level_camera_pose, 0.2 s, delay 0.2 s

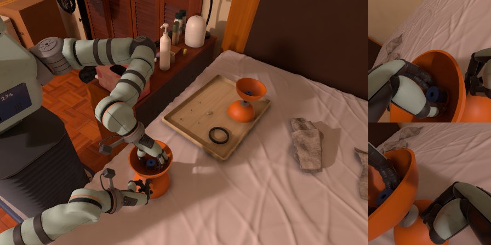R -61 633 316, 21 45 87, 87 33 -38, 0, tips 18 37 67, 14 40 105, 5 37 62. L -46 576 349, 0 100 0, -98 0 20, 34, tips 12 -16 105, 18 -63 105, 3 -62 105. Base. Camera 687, 7 74 67, 100 -9 0
R485658329521545587587533462000t500500500i500500500m500500500 L488644337500600500402500520034t500500500i500500500m500500500 B500500500

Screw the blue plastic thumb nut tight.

R485660330521546586586533462000t500500501i496522503 L489644337500600500402500520021t500492500i500507500m500507500
